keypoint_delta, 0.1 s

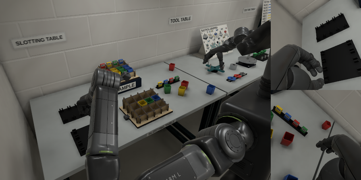R 475 430 978, 0 100 0, -59 0 81, 96, tips 15 -12 123, 21 106 124, 4 106 125, -13 107 122, -28 104 102. L -155 429 502, 0 100 0, 74 0 -67, 10, tips 15 -34 125, 24 -59 125, 6 -59 126, -10 -40 66, -21 -39 60. Base. Camera 634, -1 53 85, 100 1 0

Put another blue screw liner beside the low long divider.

R499501501500499500500500500 L499501501497499503504499497t500500500i500500500m500500500r500500500l500500500 B488463558
